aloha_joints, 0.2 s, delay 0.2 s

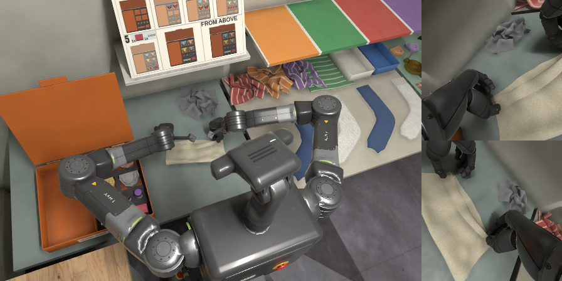R joints 89 39 -101 112 -125 67 -111, 462 -105 823, -17 -4 -98, 96 22 -17, 0, tips 15 40 123, 21 55 125, 4 55 125, -13 49 122, -28 52 109. L joints 93 35 -110 106 44 -55 76, 516 87 817, 1 -1 -100, -96 26 -1, 38, tips 15 -20 124, 21 -73 125, 4 -72 125, -12 -72 122, -28 -75 109. Torso joints 250. Base. Camera -114 215 1901, 46 -23 -86, -34 -94 7
[1.626, 0.612, -1.915, 1.854, 0.767, -0.957, 1.325, 0.39, 0.015, -0.020, 0.124, 0.021, -0.073, 0.125, 0.004, -0.072, 0.125, -0.012, -0.072, 0.122, -0.028, -0.075, 0.109, 1.559, 0.680, -1.769, 1.953, -2.184, 1.164, -1.929, 0.00, 0.015, 0.040, 0.123, 0.021, 0.055, 0.125, 0.004, 0.055, 0.125, -0.013, 0.049, 0.122, -0.028, 0.052, 0.109, 0.250, 0.000, 0.000, 0.000]

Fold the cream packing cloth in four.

[1.622, 0.613, -1.917, 1.854, 0.757, -0.956, 1.330, 0.31, 0.015, -0.024, 0.124, 0.021, -0.069, 0.125, 0.004, -0.069, 0.125, -0.012, -0.065, 0.122, -0.028, -0.067, 0.109, 1.560, 0.680, -1.769, 1.953, -2.184, 1.164, -1.929, 0.00, 0.016, 0.046, 0.121, 0.020, 0.050, 0.123, 0.004, 0.052, 0.124, -0.013, 0.050, 0.122, -0.028, 0.051, 0.109, 0.250, 0.000, 0.000, 0.000]
